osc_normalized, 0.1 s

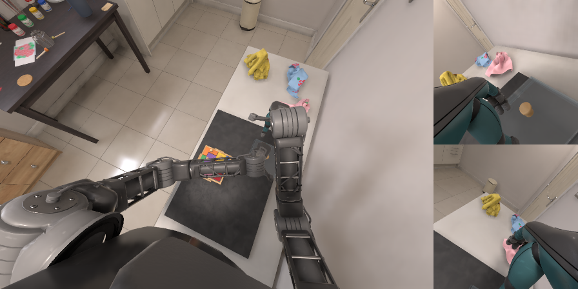R 527 -55 311, 0 0 -100, 100 0 0, 96, tips 15 -12 123, 21 106 124, 4 106 125, -13 107 122. L 458 -108 103, 5 -1 -100, -97 23 -5, 48, tips 15 -15 125, 24 -78 126, 7 -78 126, -10 -40 66. Camera 207 21 824, 28 13 -95, 41 -91 0

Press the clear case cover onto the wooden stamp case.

[0.000, 0.000, 0.000, 0.000, 0.000, 0.000, -1.00, 0.000, 0.000, 0.000, 0.000, 0.000, 0.000, 0.000, 0.000, 0.000, 0.000, 0.000, 0.000, 0.031, -0.069, -0.023, 0.000, 0.000, 0.000, 0.00, 0.000, 0.000, 0.000, 0.000, 0.000, 0.000, 0.000, 0.000, 0.000, 0.000, 0.000, 0.000]
